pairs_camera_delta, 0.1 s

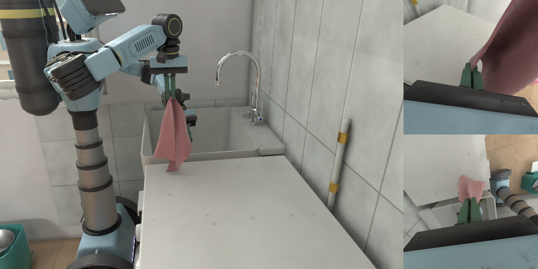R -99 -126 995, 1 92 40, -99 5 -9, 4. L -48 19 1108, 31 77 -55, -94 15 -32, 3. Camera 1427, -1 -92 -40

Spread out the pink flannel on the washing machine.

R: position x=+17 y=-3 z=-16 rotation rx=-0.5 ry=+0.1 rz=-0.2 grip=-4 | L: position x=+11 y=-19 z=+2 rotation rx=-0.3 ry=+0.3 rz=-1.8 grip=-3
